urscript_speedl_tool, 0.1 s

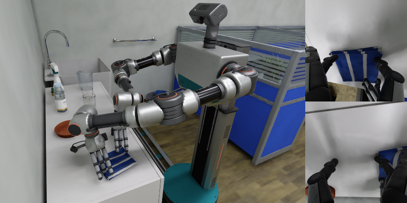R -162 642 802, -17 99 -2, 43 5 -90, 92, tips 0 -56 145, 23 103 129, 0 54 146, -23 103 129. L -194 635 630, 21 98 -7, -41 15 90, 91, tips 0 55 145, 23 -98 133, 0 -53 147, -23 -102 129. Base. Camera 663, 2 46 89, 100 -5 0

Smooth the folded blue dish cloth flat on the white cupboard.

speedl(in_tool([0.000, 0.000, 0.000, 0.00, 0.00, 0.00]), a=5) # right
rq_move(68) # right
set_thumb([0.000, 0.000, 0.000]) # right
set_index([0.000, 0.000, 0.000]) # right
set_middle([0.000, 0.000, 0.000]) # right
set_ring([0.000, 0.000, 0.000]) # right
speedl(in_tool([0.015, -0.006, 0.000, 0.00, 0.00, 0.00]), a=5) # left
rq_move(71) # left
set_thumb([0.000, 0.000, 0.000]) # left
set_index([0.000, 0.000, 0.000]) # left
set_middle([0.000, 0.000, 0.000]) # left
set_ring([0.000, 0.000, 0.000]) # left
set_base([0.000, 0.000, 0.00])
